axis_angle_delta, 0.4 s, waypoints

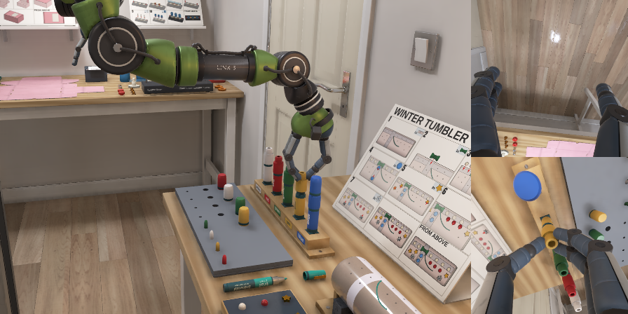R 586 -284 128, -9 4 -100, -95 31 10, 9, tips 0 -13 145, 12 14 147, -12 12 146. L 253 741 238, 0 0 -100, -100 0 0, 126, tips 0 75 145, 12 -74 147, -12 -74 147. Base. Camera 72 -1178 519, 34 88 -33, 93 -36 2

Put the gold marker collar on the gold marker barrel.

right position: 0.0 0.0 -0.5; gripper: 0.0; thumb: 0.0 0.6 -0.2; index: 0.0 -0.7 -0.3; middle: 0.0 -0.7 -0.3
left position: 0.0 0.0 0.0
base: 0.0 0.0 0.0
